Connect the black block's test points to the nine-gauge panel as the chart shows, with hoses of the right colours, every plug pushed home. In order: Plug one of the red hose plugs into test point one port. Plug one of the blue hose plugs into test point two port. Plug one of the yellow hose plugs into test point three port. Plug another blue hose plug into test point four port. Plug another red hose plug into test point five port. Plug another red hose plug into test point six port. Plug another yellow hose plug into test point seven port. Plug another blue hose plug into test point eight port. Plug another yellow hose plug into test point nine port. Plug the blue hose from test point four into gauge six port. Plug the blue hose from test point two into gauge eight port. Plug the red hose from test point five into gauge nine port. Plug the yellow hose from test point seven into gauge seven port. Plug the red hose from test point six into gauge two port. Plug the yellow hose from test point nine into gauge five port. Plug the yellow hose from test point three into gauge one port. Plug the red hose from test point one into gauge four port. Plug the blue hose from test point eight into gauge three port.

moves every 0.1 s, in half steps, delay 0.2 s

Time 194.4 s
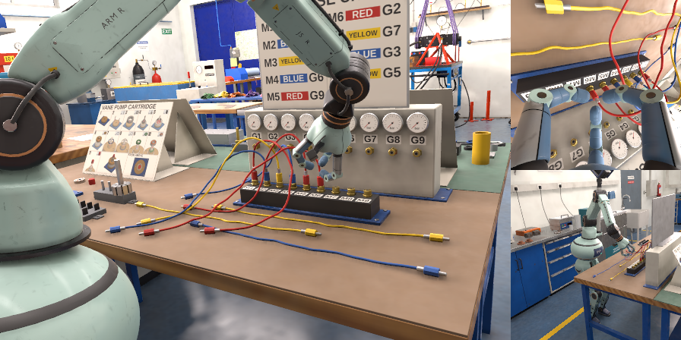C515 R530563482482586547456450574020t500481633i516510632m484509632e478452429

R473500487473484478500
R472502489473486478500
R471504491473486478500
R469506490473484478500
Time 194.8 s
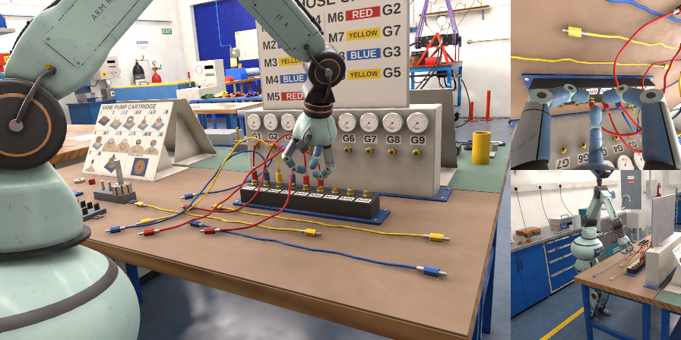C515 R524564478492596527441474576020t500481633i516510632m484509632e470446432

R469508490471484478500
R471510491473486478500
R470512493473486478500
R471518491472484480500
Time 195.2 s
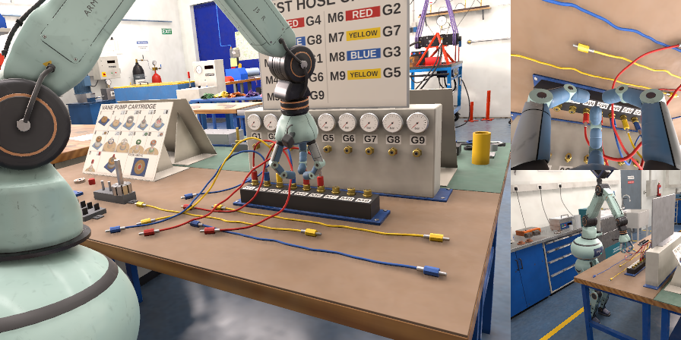C515 R518565475506600507430500571020t500481633i516510632m484509632e462442436

R475524488473484478500
R480532486473486478500
R487538485473486478500
R498542486477488483500
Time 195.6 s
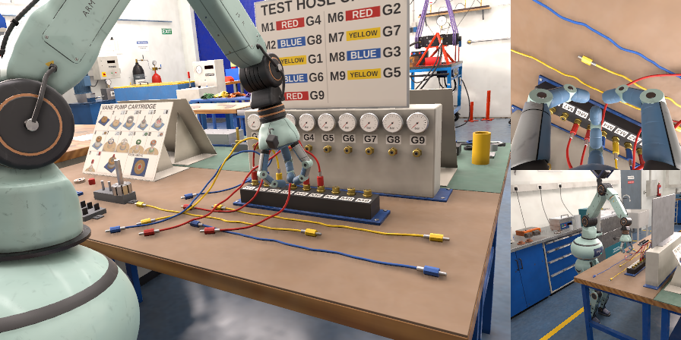C515 R513570473522597489424525560020t500481633i516510632m484509632e458443442

R509546486487492490500
R510540487494496495500
R506520492
hold
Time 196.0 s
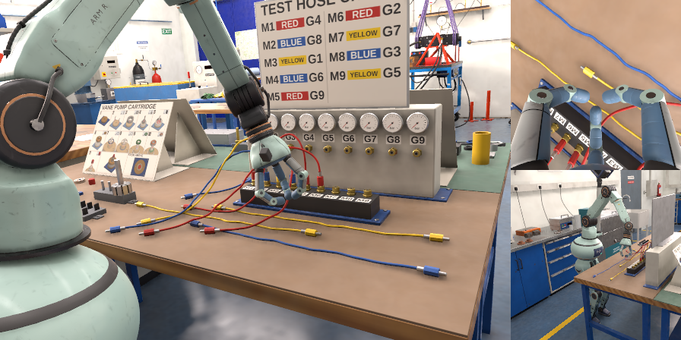C515 R513579469533592478423540550020t500481633i516510632m484509632e460449448

hold
hold
R513516491
R526530481500498500500
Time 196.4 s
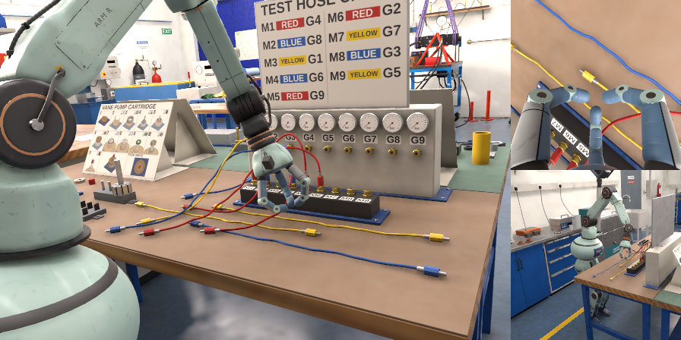C515 R514580469534591477423541550020t500481633i516510632m484509632e461450448

R530538479
R525538483501498498500
R517534488
R505530494
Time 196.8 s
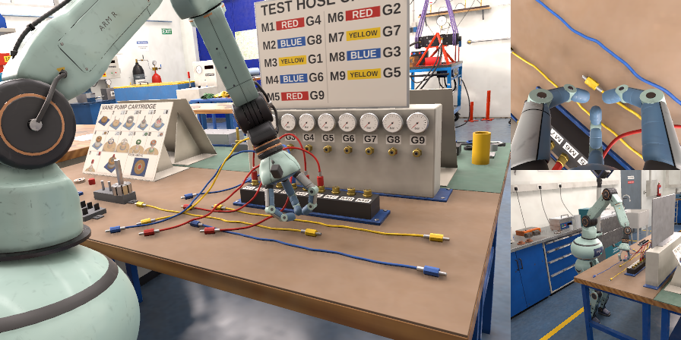C515 R519587465534591478423541549020t500481633i516510632m484509632e466455449

R501528498
R500524500
R498516499
R498510499
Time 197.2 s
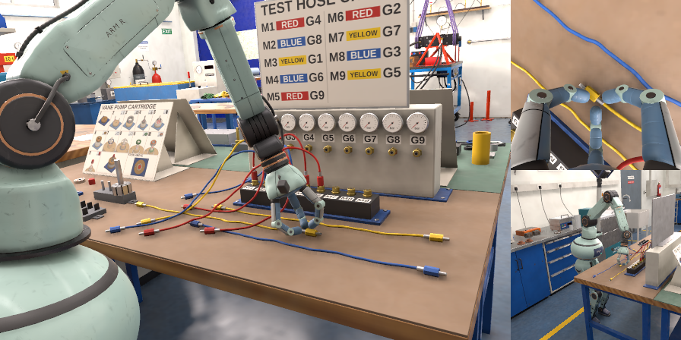C515 R520593464535591478423541549020t500481632i516510632m484509632e469459451

hold
Rt500502502
Rt500504502i497497501m504498501
Rm504498500
Rt500503501i496497500m504498500
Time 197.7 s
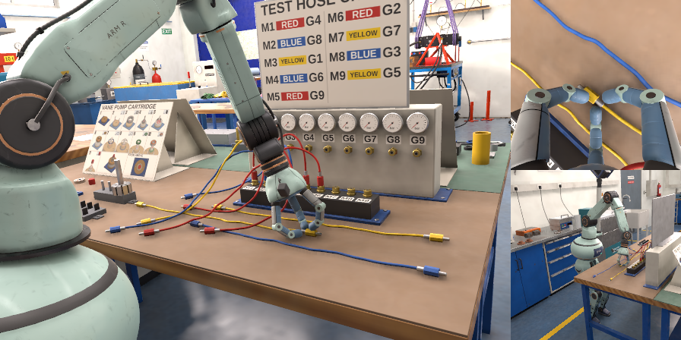C515 R520593464535591478423542549020t500481631i515509632m485508633e469459451

Rt500503501i495497500m505497500
Ri495498500
Ri495498500m500500499
Rt500499501i499500499m502499499
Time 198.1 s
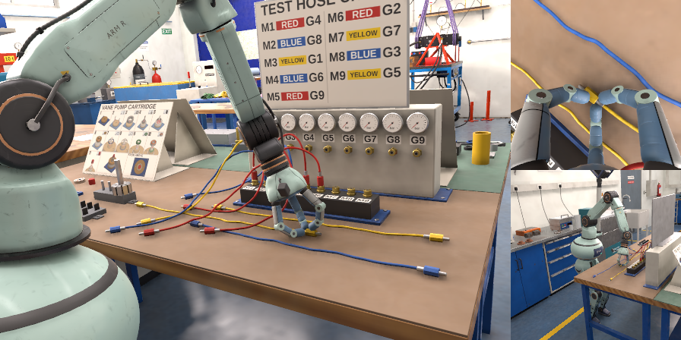C515 R520593464535591478423542549012t500481632i510506633m489506634e469459451

Rt500502499i496498496m505497496
Rt500504498i493496494m509496495
Rt500507498i490495493m511495493
R498506499
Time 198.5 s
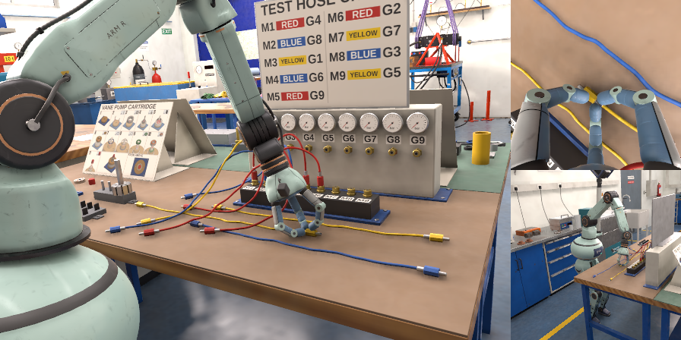C515 R520594464535591478423542549012t500481631i510505633m489505633e469459451

R501496498
R503484499t500503500
R503470499
R499460497
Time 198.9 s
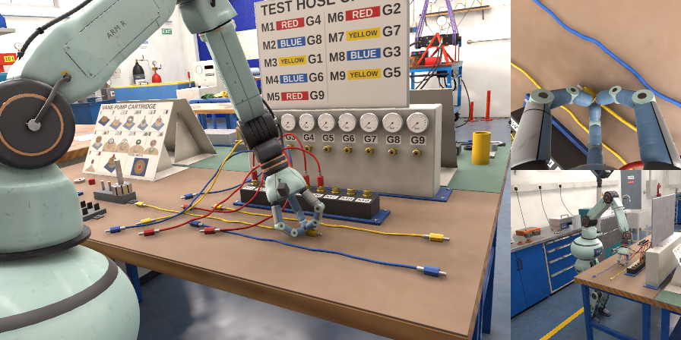C515 R520592464535591478423541549007t500486629i510504633m490504633e468458450

R499458497
R500462500
R502476501
hold
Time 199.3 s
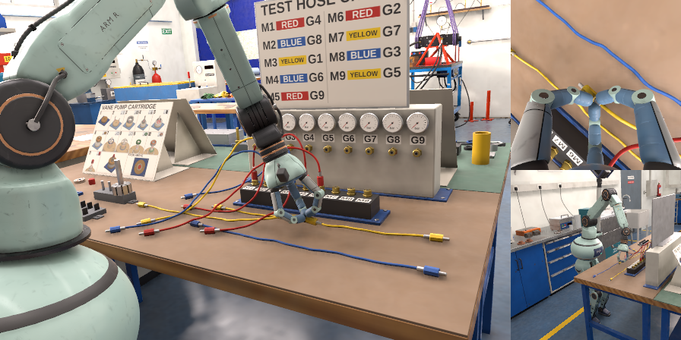C515 R520584464535591478423541549007t500486629i510503633m490503633e465452447

hold
hold
R502476501503502503500
R505450503507504508500
R507438503515508511500
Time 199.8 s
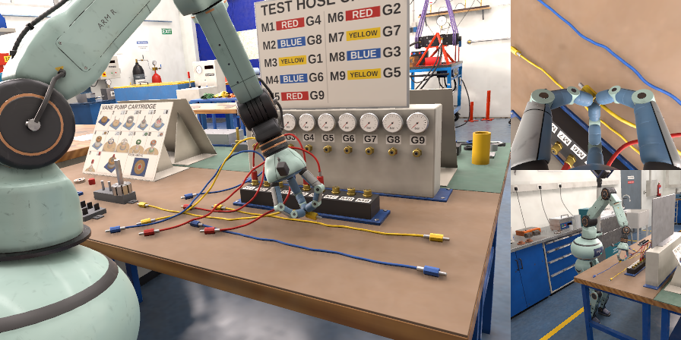C515 R520582464534591478423541549007t500486629i510503633m490503633e464450445

R511440505521514516500
R515444509526516521500
R517450510526514521500
R520452514526514521500
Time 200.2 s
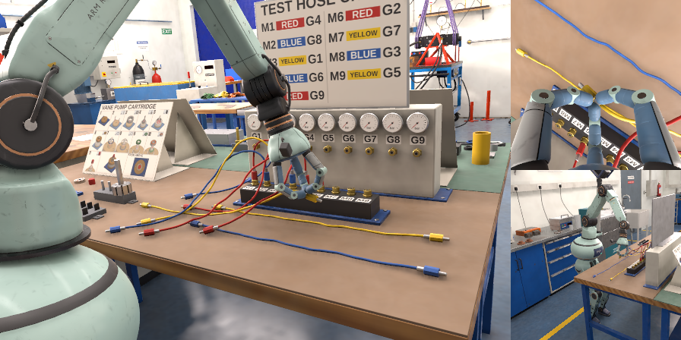C515 R522569465524596488424527559007t500487629i510503633m490503633e462443437

R520454514527516522500t500500501i491498494m508498494
R521460512527516522500m509498494
R523464513527514519500t500501500i490497493
R524468515527514519500
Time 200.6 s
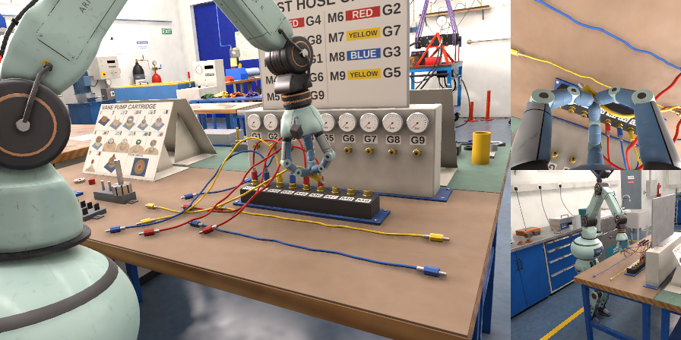C515 R526559468509599505429502571007t500487629i510503633m490503633e464441430

R525470518527516522500t500500501i491498494
R526474521527516522500t500501500i490497493
R527478522527514519500
R528484524527514519500
